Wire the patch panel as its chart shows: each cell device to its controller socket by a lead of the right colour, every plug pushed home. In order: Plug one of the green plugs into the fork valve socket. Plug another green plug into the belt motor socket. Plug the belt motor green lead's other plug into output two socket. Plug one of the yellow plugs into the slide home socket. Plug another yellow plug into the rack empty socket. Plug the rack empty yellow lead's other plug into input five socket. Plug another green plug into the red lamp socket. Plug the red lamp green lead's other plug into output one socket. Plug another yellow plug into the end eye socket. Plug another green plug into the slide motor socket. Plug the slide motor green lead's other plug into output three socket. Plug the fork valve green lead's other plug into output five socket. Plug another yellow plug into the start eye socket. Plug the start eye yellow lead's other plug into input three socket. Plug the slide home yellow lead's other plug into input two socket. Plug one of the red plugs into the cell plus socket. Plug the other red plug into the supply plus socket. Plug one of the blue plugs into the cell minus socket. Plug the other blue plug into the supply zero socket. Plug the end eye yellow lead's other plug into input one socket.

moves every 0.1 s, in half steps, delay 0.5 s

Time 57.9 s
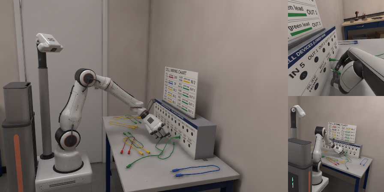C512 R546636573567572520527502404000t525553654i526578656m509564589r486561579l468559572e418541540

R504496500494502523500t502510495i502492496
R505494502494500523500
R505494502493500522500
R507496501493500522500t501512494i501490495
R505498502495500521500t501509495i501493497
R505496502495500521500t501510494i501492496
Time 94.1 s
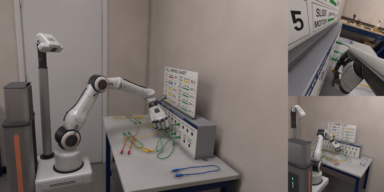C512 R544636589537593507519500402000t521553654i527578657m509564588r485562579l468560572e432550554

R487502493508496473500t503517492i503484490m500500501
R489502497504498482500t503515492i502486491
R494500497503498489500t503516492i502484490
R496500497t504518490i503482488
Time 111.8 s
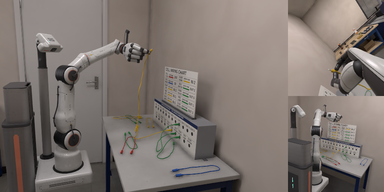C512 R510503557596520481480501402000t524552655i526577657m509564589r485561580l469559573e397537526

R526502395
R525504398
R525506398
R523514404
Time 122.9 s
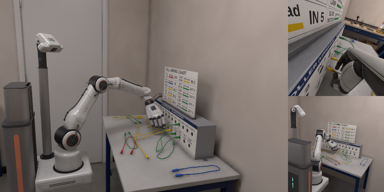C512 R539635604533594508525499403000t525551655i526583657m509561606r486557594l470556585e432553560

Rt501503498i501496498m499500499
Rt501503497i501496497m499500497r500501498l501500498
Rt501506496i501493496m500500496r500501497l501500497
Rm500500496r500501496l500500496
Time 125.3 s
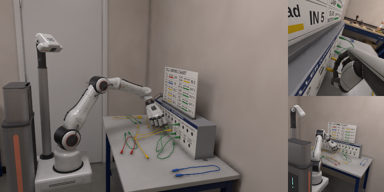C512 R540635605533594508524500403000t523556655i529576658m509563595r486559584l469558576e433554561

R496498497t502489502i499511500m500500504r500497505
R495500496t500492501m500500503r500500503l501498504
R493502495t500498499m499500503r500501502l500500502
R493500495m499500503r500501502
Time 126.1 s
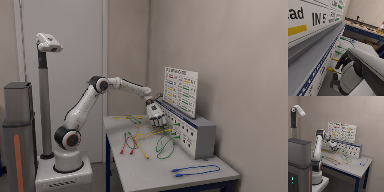C512 R540635605533594508525499403007t524546656i525587657m509562601r486555591l470556583e433553561

R496496497t500499500i499501500
R494486497
R490472494
R483454484500502500500t500499500
R478440476500506500500
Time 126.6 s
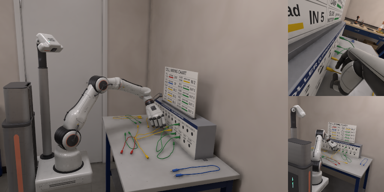C512 R539635604533594508525499403007t524546654i525588657m509561605r486557594l470555585e432553560

R473426462501514497500
R471420450499524498500
R471420441500530500500
R471426434500534500500
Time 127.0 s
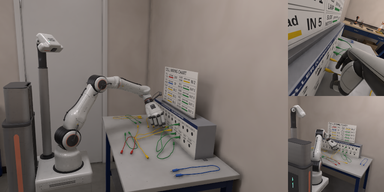C512 R537630603533594508525499403009t524545654i525589657m509562605r486557594l470555585e430551558

R468440424499536498500
R466456420499536498500
R464468415497538499500
R464480415497538499500
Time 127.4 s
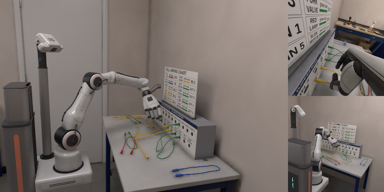C512 R531613593536593503509500400009t524545654i525589657m509562605r486557594l470555585e425547553

R465492414497538499500
R465500414497538499500
R465510417497538499500
R465520417498538501500
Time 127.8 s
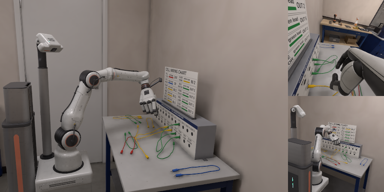C512 R524602575537593494483501401009t524545654i525589657m509562605r486557594l470555585e422543547

R466532419498538501500
R467546422496538500500
R470562427496538500500
R475572436498536501500
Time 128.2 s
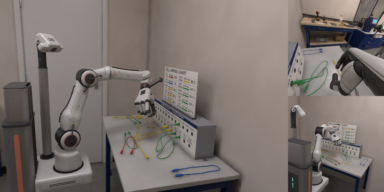C512 R516602557536592484457501410009t524545654i525589657m509562605r486557594l470555585e418541540

R478580442498534501500
R481580447498530501500
R484574454498524501500
R489560463498518501500
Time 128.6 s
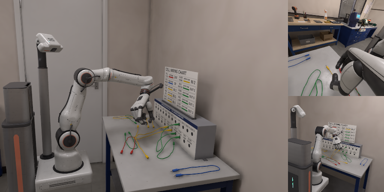C512 R509612539531591474433501426009t524545654i525589657m509562605r486557594l470555585e418540536

R495540473500510500500
R499522485502504499500
R498510492
R500506496500500500500
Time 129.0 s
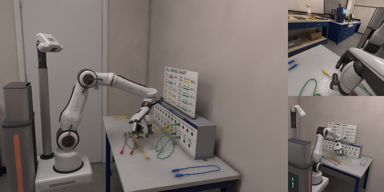C512 R505628528525591466419500441009t524545654i525589657m509562605r486557594l470555585e421541536

hold
hold
hold
hold
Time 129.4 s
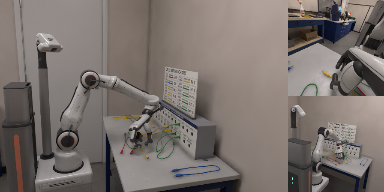C512 R504636523523591465415500447009t524545654i525589657m509562605r486557594l470555585e425542535

R504506491
R512516480500498500500
R519528472500496500500
R521538468500496500500
R516536475500496500500
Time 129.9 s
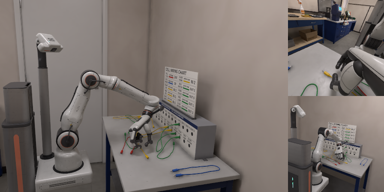C512 R504637523522591464415500447009t524545654i525589657m509562605r486557594l470555585e425543535

R510530485
R503522494
R499516498
R497508499
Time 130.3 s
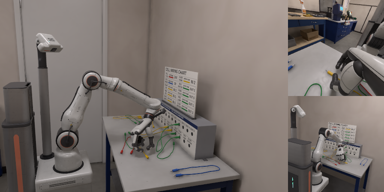C512 R508641518523591465416500446009t524545654i525589657m509562605r486557594l470555585e428543535

hold
hold
Rt500505500i501495500
hold
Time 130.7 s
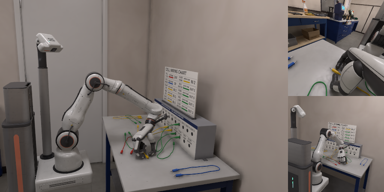C512 R510648515523591465417500445009t524545654i525588657m509562605r486557594l470555585e432545535

hold
Rt499502501i500496501
Ri500496501
Rt499502500i500495500
Ri500497498r500500499
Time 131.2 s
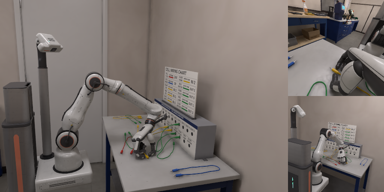C512 R510648516523591465417500445005t525547654i525586656m509562605r486557594l470555585e432545535

Rt501509495i502490494m500500497r500500496l501501497
Rt502517491i503484490m500499495l501501496
R499502498t502519491i503483490r500500496
Rt503519491i504482490m500500495r500500496l501501496
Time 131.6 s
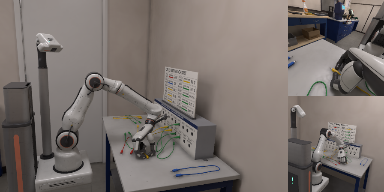C512 R510648516523591465417500445000t525550655i526581657m509562605r486557594l470555585e432545535

Rm500500495r500500496
Rm500500496r500501496l500501497
Rm500500496r500501496l500500497
Rm500500496r499501496l500501497
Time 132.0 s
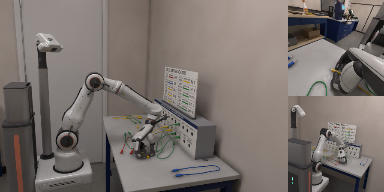C512 R510649516523591465417500445000t525552653i526578655m509561601r486557590l470556582e432545535

R498498501m500500496r499501496l500501497
R498490501m500501497l500501497
R501472502t504517492i503485491m500502498r500502498l500501497
R504454507500498500500t503513494i502488494m500502497r500502498
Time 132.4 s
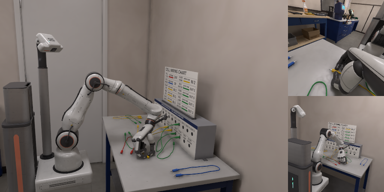C512 R510648515523591465417500445000t524553653i526578655m509561596r486558585l470558577e432545535

R504434516499492498500t502509496i501493496m500501497r500502497l500501498
R504418525495482496500t503510496i502492496m500502498r499502498
R507408535493472495500t503512495i502489495m500501500
R509410538492468493500t503514493i502487493l501500501
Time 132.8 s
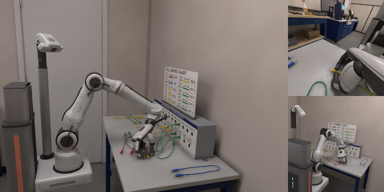C512 R510647516523591465417500445000t524553653i526578655m509562591r486559581l469559573e431545535

R511416542494466492500t503516492i502485492r500500501
R511424546494466492500t504518490i504484490
R513434550494466492500t504519490i504483490
R517444557495464491500t504521489i504481489
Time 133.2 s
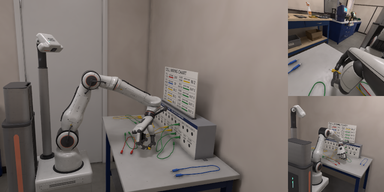C512 R512631520529590466423501436000t524553654i527578656m509564588r486561578l468560571e422541535

R518456563495464491500
R520470567495466491500
R521482568497466490500
R523490572499464489500
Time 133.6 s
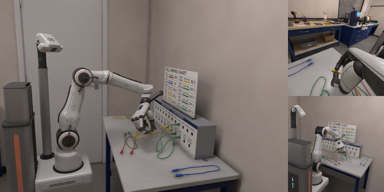C512 R515613530542586471442501419000t524553654i526578656m509564588r486561579l469560572e413539533

R523498572501464488500
R522502575501464488500
R523504576502464490500
R526508579502462490500
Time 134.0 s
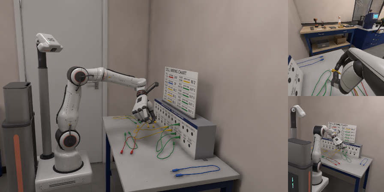C512 R520605545553583481466500406000t524553654i526578656m509564588r486561580l469560572e408538534

R530516581503462489500
R533524582504466491500
R536534571505470493500
R541540555503476494500
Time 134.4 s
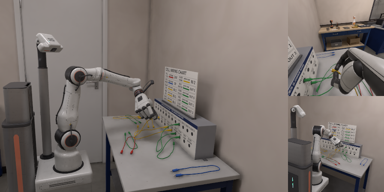C512 R526604563563578495491500400000t524553654i526578656m509564588r486561580l469560572e407538534

R537536530503486496500
R524524512
R513514502
R506506499
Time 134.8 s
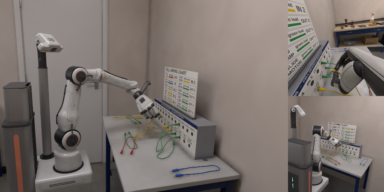C512 R533608582567573513517501402000t524553654i526578656m509564588r486561580l469560572e409539538

R504502498t504517491i503484491r500501499
R502500499t504513494i502488494m500501499r500501498l500500499
Rt503509496i501492496
R499500498
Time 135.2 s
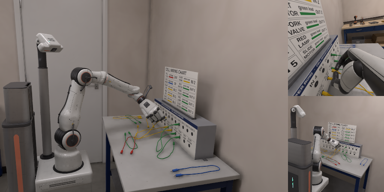C512 R540615589567572519526501403000t524553654i526578656m509564588r486561580l469560572e413540541

Rm500499501r499500500l501500501
hold
hold
R502496499498500508500
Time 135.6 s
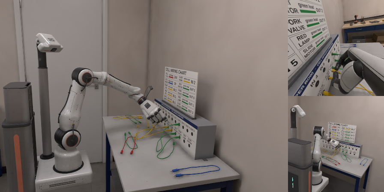C512 R541616589567572519526502403000t525553654i526578656m509565588r486562578l468560571e414540542

R504496500494500519500
R504496500494500523500t503511495i502491495l501499500
R504496500494500523500t503510495i502492496
R504494500493500522500t503512495i502490495
R504494500495500521500t502510496i500492496
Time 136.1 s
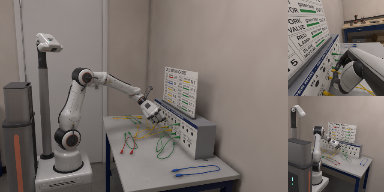C512 R541616589566572519526502403000t525553654i526578656m509564588r485562579l468560572e414540542

R504496500494500519500t502511495i500491495
R506496499494500519500t503513494i502489494
R506496499495500516500t503512494
R504496500496500514500t503510495i502491496
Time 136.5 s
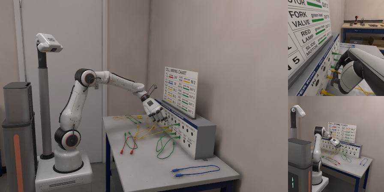C512 R541616589553584515525501403000t526553654i527578656m509564588r485562579l469559572e419542545

R504496500496500514500i501492496
R504496500498500513500
R506498499499500507500
R509498500
